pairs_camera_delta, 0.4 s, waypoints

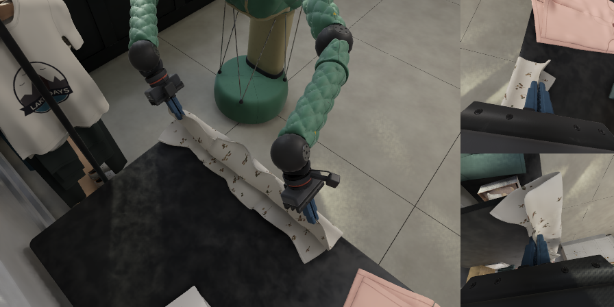R -163 -125 983, 43 76 49, 67 -63 39, 3. L 214 166 787, 37 81 46, -67 58 -47, 3. Camera 1680, 2 -55 -84

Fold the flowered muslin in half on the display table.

R: position x=-22 y=+37 z=+12 rotation rx=-7.7 ry=-5.9 rz=+3.7 grip=-3 | L: position x=-28 y=+44 z=+16 rotation rx=-9.3 ry=-7.0 rz=+4.4 grip=-3
